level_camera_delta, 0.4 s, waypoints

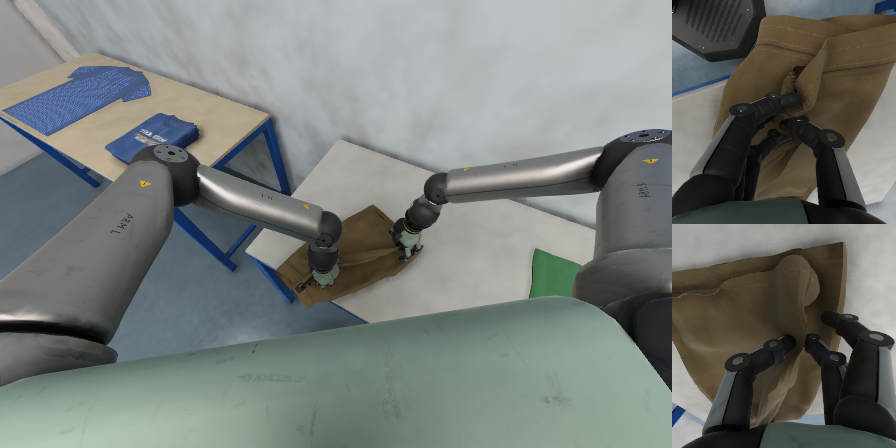R 216 712 360, -6 99 11, 58 12 -81, 0, tips 0 4 137, 23 49 147, 0 17 150, -23 49 147. L -45 712 242, -6 99 11, -66 -12 74, 0, tips 0 3 143, 23 8 140, 0 -13 149, -23 9 142. Base. Head -8 58. Camera 1565, 0 85 53, 100 0 0

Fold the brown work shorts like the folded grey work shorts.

R501498496519499513500t500514490i500501500m500471487r500500500 L500497497519501514501t500477484i500502499m500524490r500506496
